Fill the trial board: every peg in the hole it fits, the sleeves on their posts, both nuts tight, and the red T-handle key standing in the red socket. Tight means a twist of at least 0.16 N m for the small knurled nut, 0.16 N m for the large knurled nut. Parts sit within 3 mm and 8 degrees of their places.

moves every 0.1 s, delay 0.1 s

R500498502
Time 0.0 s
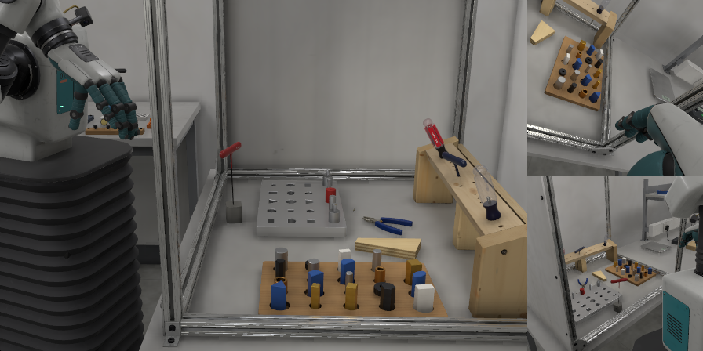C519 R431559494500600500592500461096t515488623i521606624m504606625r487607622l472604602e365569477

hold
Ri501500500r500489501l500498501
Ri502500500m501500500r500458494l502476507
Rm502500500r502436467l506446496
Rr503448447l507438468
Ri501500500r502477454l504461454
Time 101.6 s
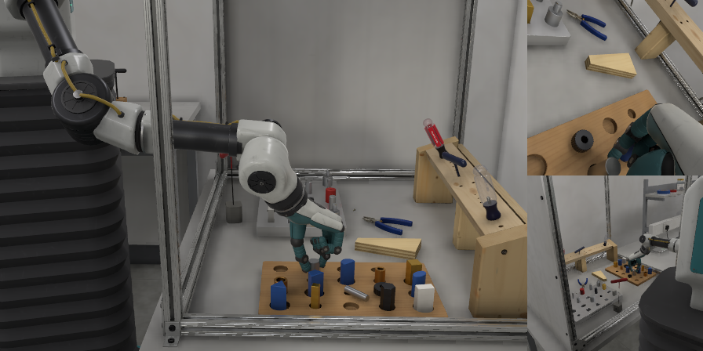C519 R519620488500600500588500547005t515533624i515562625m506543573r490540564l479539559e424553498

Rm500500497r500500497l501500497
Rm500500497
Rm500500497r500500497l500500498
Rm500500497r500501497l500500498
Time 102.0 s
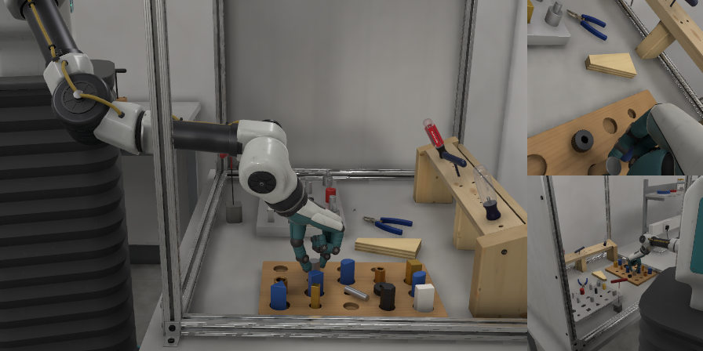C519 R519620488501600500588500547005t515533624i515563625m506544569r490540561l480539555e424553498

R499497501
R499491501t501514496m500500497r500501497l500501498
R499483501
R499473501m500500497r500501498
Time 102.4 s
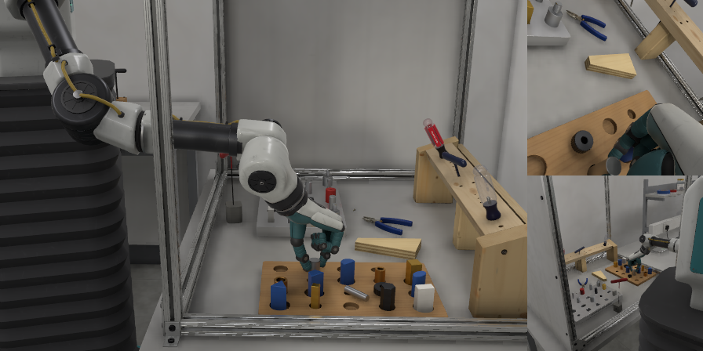C519 R519618488501600500588500547005t515533624i515563625m507544566r490541558l479539553e423552497

R498468502m500501498l500501499
R497468508500497500500
R495474514500493500500
R494484521501489500500t501515495m500501499r500501499l500501499
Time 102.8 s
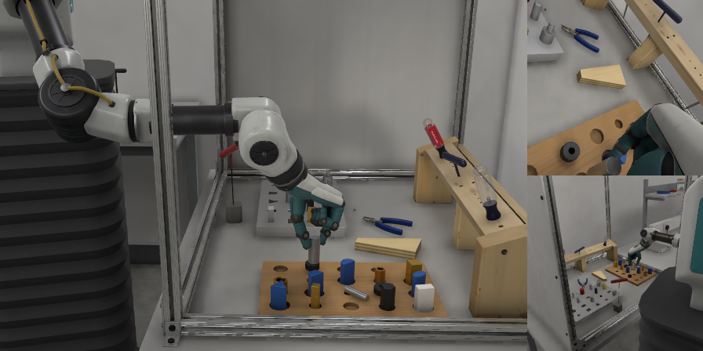C519 R519606490501600499587500550005t515533624i515562625m507545563r490541557l478541552e420549491

R493492526501487500500
R492497532500484501500
R492498535500483500500
R492497536500482500500
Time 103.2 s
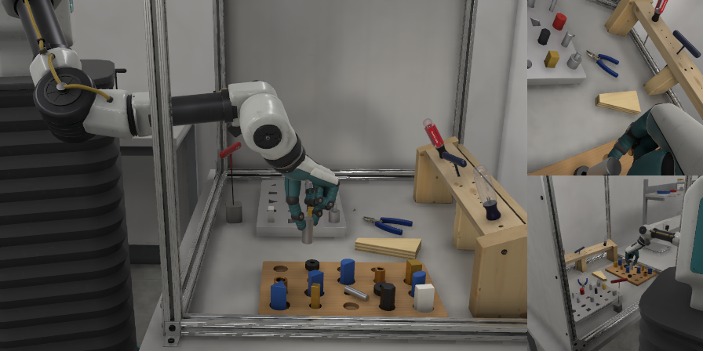C519 R516604502500600500575500566006t515533624i515563625m507545562r490542556l478541551e420551494

R492497535500482500500
R492497536500482500500
R491499536500482500500
R491499536501483500500
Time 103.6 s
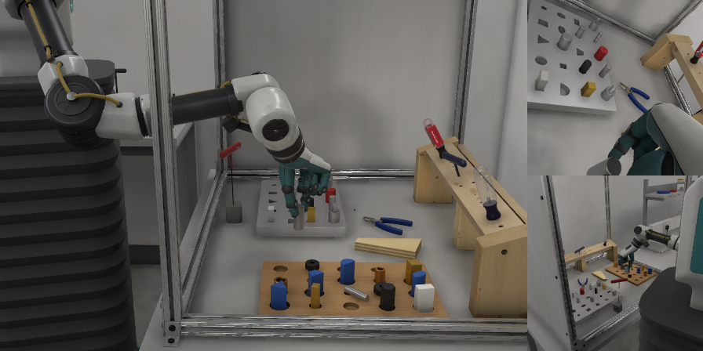C519 R513604516501600500555500584006t515533624i515563625m507545562r490542556l478541551e423555500

R492498536501483500500
R492498535500482501500
R491498535500482501500
R491498535500482500500
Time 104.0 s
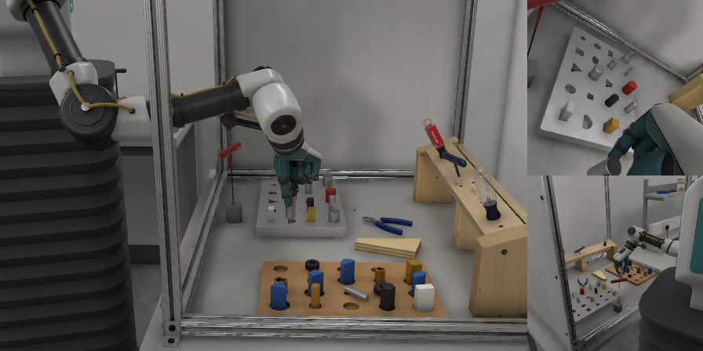C519 R510604531501600500531500595006t515533624i515563625m507545562r490542556l478541551e426559510

R492498535500483500500
R491498536500483500500
R491498536500482500500
R491498536500482500500
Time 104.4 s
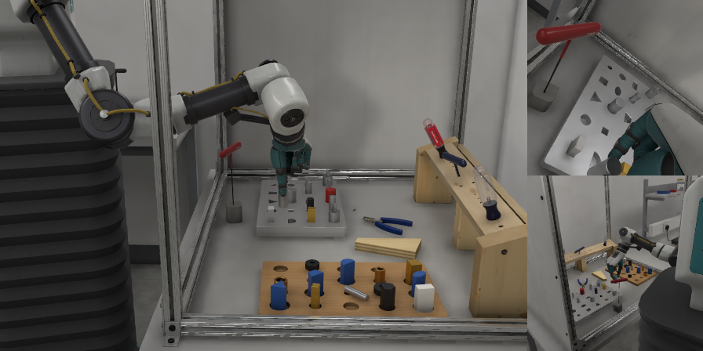C519 R507604546501600500506500600006t515533624i515563625m507545562r490542556l478541551e430563522

R492497535500482500500
R491498533500483500500
R492499531500485500500
R493505525500488500500
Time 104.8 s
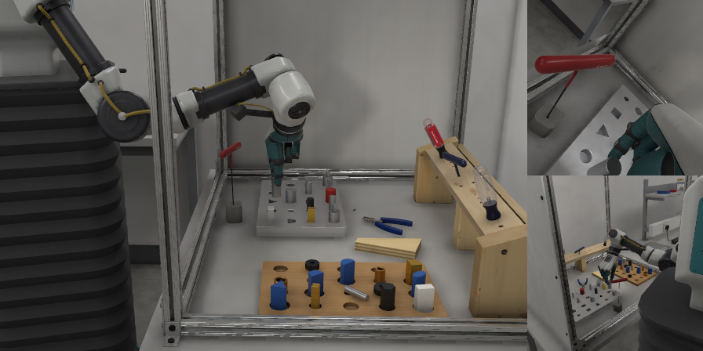C519 R504604560501600501481499598006t515533624i515563625m507545562r490542556l478541551e434564536

R494511519500491500500
R496514511500495500500
R498514504500498500500
R499513500
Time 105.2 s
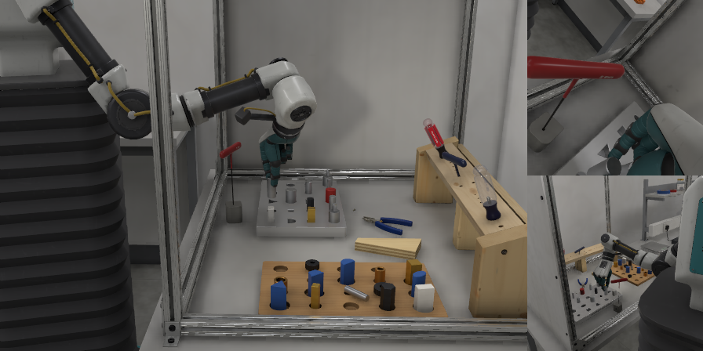C519 R502609567500600501470499595006t515533624i515563625m507545562r490542556l478541551e434564542

R499511500
R499506501
hold
hold
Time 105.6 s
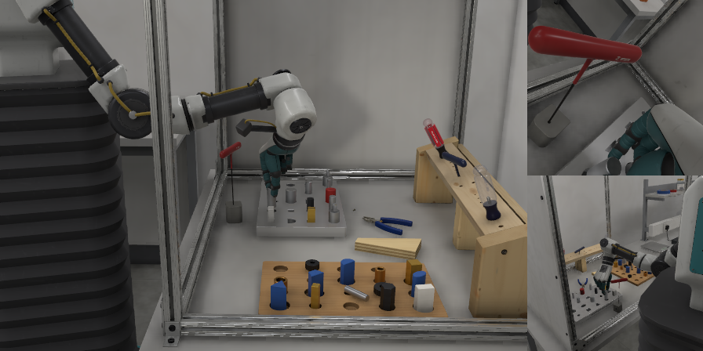C519 R502614567500600501470499595006t515533624i515563625m507545562r490542556l478541551e434564542

hold
R499499500
R500500499501500501500
R500500498
R499500499501500501500
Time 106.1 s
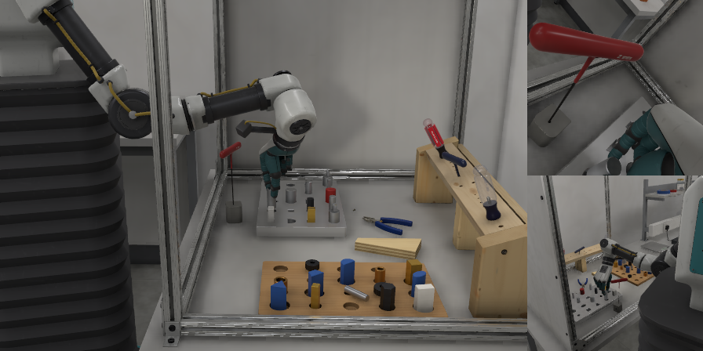C519 R502614566500600502470498595006t515533624i515563625m507545562r490542556l478541551e435564542

R499501499
R499502500
R499503500
R499503501
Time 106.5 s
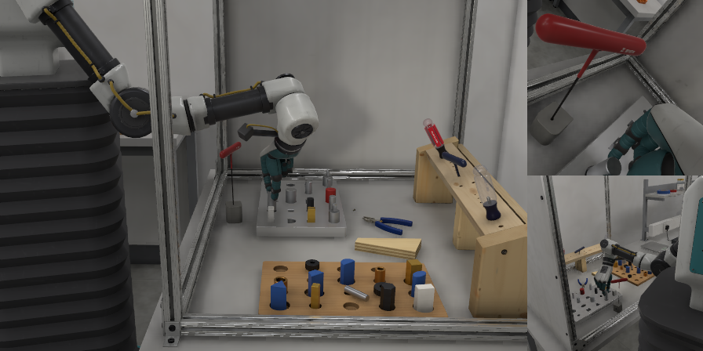C519 R502616566499600502470497595006t515533624i515563625m507545562r490542556l478541551e435563542

R499504501
R499505501
R499506500
R499505500
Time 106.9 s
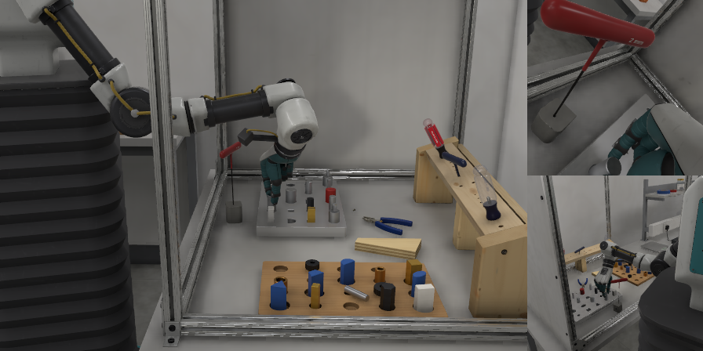C519 R502619566499600503470497595006t515533624i515563625m507545562r490542556l478541551e436563542

hold
R499499501
hold
hold
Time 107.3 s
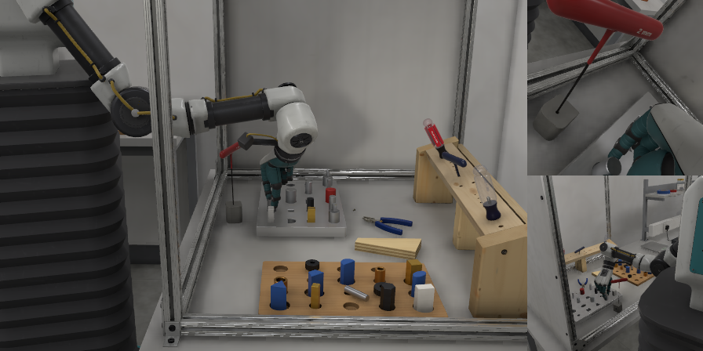C519 R502620566499600503470497595007t515533624i516563625m507545562r490543556l478541551e436563542

Rt502511497i502489497r500501500
Rt501504499i501496499
Rt500499500i500501500r500499500
Rt500497500i500503500r500499500
Rt500495500i500505500
hold
Rt500495500i500502500m500499503r500499502l500499501
Rm500499506r500499506l501497503
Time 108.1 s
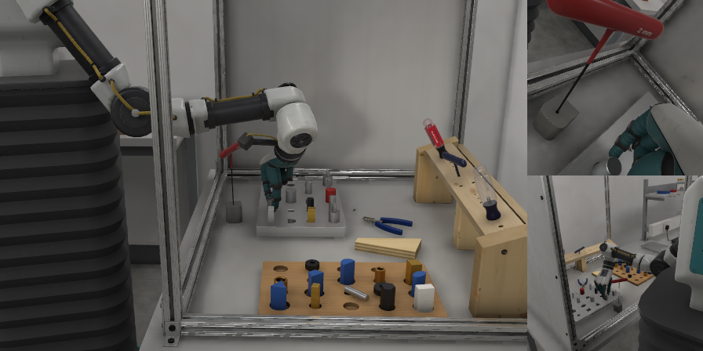C519 R502620566499600502470497595014t515528624i516568625m507545562r490542556l478541551e436563542

Ri499500500l501498505
Rm500500506
Ri500501500m500499505r500500502l500500502
Rm500499505r500500502l500501503
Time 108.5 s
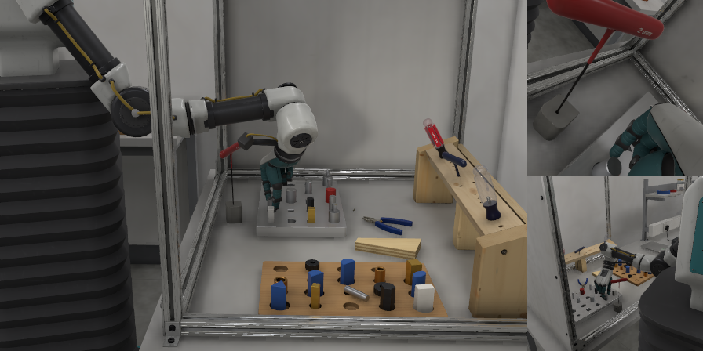C519 R502620566499600502470497595016t514526624i515568625m507544570r491541562l479539556e436563542

hold
Rt501502500i500497500m499500502r500500503l500500503
R499491500t501504499i500496499
R499482500t500502500i499497500
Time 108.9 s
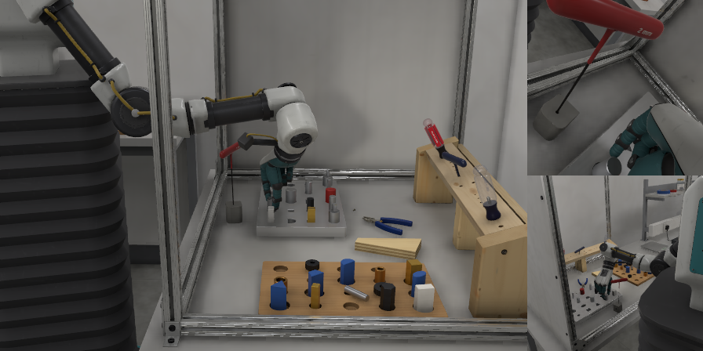C519 R502620566499600502470497595014t515526624i515568625m506543574r491541565l479539559e436563542

R500474498500501500500t500504499i500497499
R500472494500503501500t500500501i500500501
R501479488500508501500t501504499i501496499
R502490483500512500500t500498501i500502501
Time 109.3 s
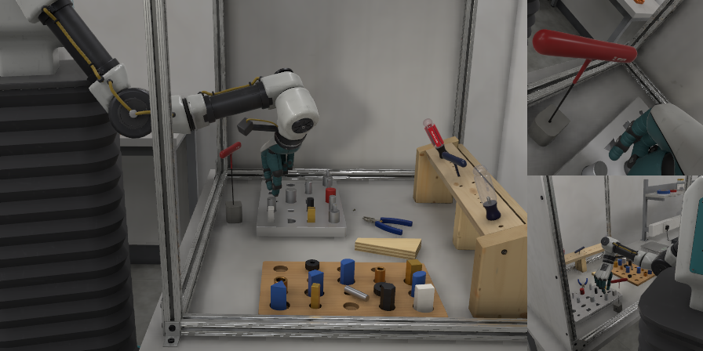C519 R503610564499600502473497596011t515529624i515566625m506543574r491541566l479539559e435564538

R502496478500515500500i499500500
R503498474500517500500
R503498473500518500500t500499500
R504498474500518500500
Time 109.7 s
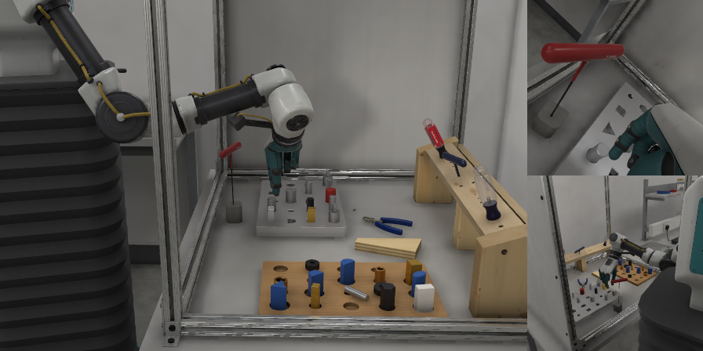C519 R504609554499600503496497600012t515528624i515566625m506543574r491541566l479539559e430564526

R504498474499518500500
R504499473499518500500
R503499473500518500500
R503499472500518500500
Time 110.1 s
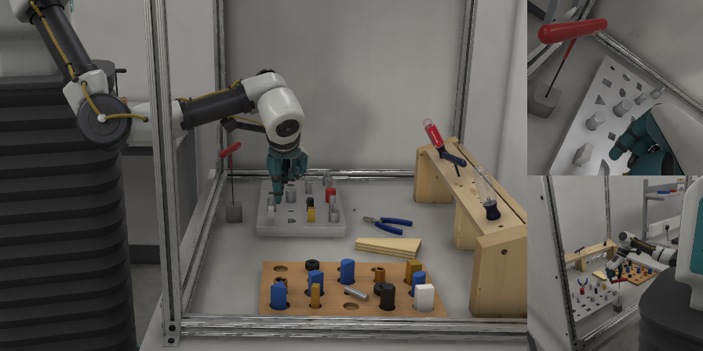C519 R506609543499600502522498598012t515528624i515566625m506543574r491541566l479539559e425563515

R504498472500518499500
R504498472500518500500
R503498472499518500500
R503498473499518500500
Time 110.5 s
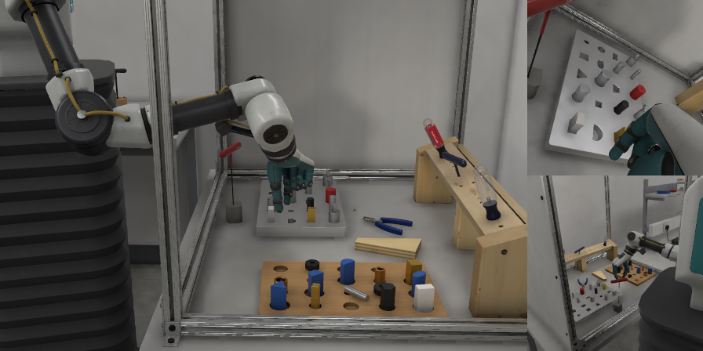C519 R508609530499600503547498588012t515528624i515566625m506543574r491541566l479539559e419560505

R504498473500518499500
R505499472500518500500
R504499472499518500500
R504499473499518500500
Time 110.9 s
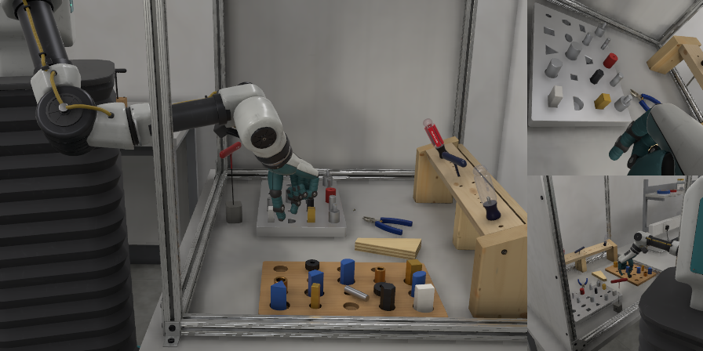C519 R510609518500600502568499573012t515528624i515566625m506543574r491541566l479539559e415557498

R504499473499518500500
R504498473500518500500
R504499473500519500500
R504499473499519500500
